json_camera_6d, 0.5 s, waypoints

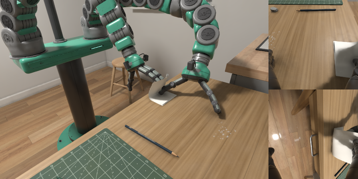R 45 -5 676, 41 91 10, 57 -17 -81, 126, tips 0 -102 125, 12 101 130, -12 102 129. L 175 51 555, -34 94 -4, -74 -24 63, 126, tips 0 102 125, 12 -102 129, -12 -102 129. Camera 1099, -6 -86 -51
{"right": {"position": [0.045, -0.005, 0.676], "rotation": [0.716, -0.384, 0.582, 0.566, -0.168, -0.807], "gripper": 0.126, "thumb": [0.000, -0.102, 0.125], "index": [0.012, 0.101, 0.130], "middle": [-0.012, 0.102, 0.129]}, "left": {"position": [0.175, 0.051, 0.555], "rotation": [-0.579, -0.245, -0.778, -0.741, -0.242, 0.627], "gripper": 0.126, "thumb": [0.000, 0.102, 0.125], "index": [0.012, -0.102, 0.129], "middle": [-0.012, -0.102, 0.129]}}

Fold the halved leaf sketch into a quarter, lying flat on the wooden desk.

{"right": {"position": [0.058, 0.006, 0.667], "rotation": [0.715, -0.393, 0.579, 0.583, -0.122, -0.803], "gripper": 0.126, "thumb": [0.000, -0.102, 0.125], "index": [0.012, 0.103, 0.129], "middle": [-0.012, 0.102, 0.129]}, "left": {"position": [0.176, 0.054, 0.555], "rotation": [-0.591, -0.250, -0.767, -0.736, -0.222, 0.639], "gripper": 0.126, "thumb": [0.000, 0.101, 0.126], "index": [0.012, -0.102, 0.128], "middle": [-0.012, -0.102, 0.128]}}
